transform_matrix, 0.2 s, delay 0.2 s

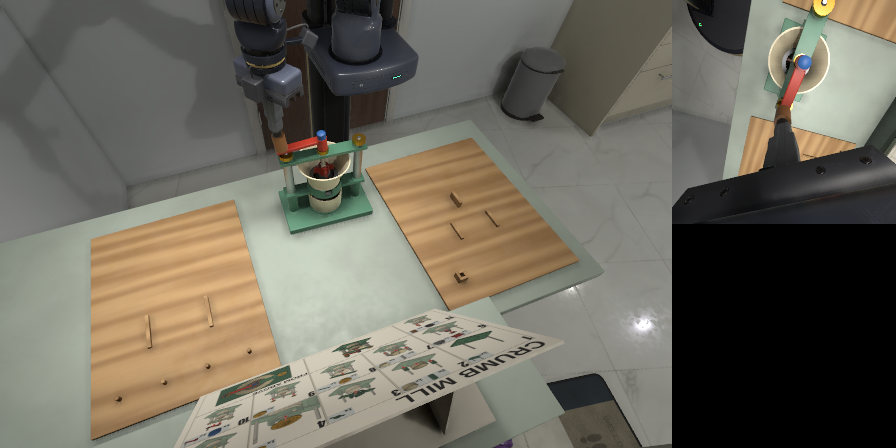R 483 -356 1123, 1 -1 -100, 84 54 0, 0. Base. Camera 1037 -458 1582, -53 22 -82, 37 93 0
matrix: -0.536 0.844 0.005 0.483 0.844 0.536 -0.008 -0.356 -0.009 0.000 -1.000 1.123; gripper: 0.000
base: 0.000 0.000 0.000

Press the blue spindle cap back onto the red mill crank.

matrix: -0.537 0.843 -0.001 0.482 0.843 0.537 0.002 -0.354 0.002 0.001 -1.000 1.108
